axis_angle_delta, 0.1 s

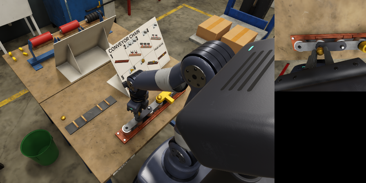R 336 -14 101, 0 0 -100, 25 -97 0, 23. Base. Camera -18 335 858, 46 -45 -77, -70 -71 0

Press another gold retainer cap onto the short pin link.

position: 0.0 0.0 0.0; gripper: 0.0
base: 0.0 0.0 0.0
